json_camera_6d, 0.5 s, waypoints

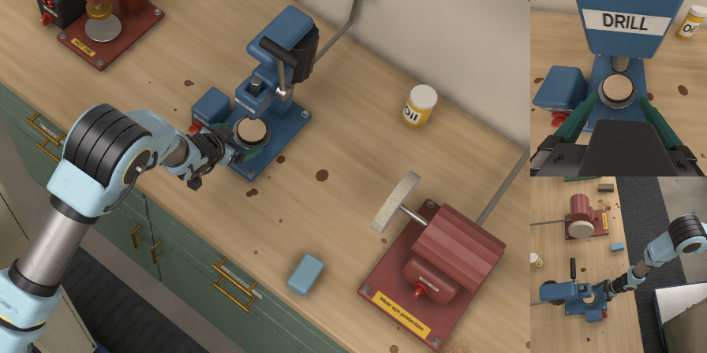R -52 -85 1571, 41 -20 89, 78 58 -23, 80. Camera 2298, 6 -46 -89
{"arm": {"position": [-0.052, -0.085, 1.571], "rotation": [0.467, -0.791, -0.395, 0.781, 0.578, -0.235], "gripper": 0.080}}

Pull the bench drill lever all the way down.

{"arm": {"position": [-0.064, -0.072, 1.548], "rotation": [0.468, -0.791, -0.394, 0.781, 0.578, -0.235], "gripper": 0.080}}
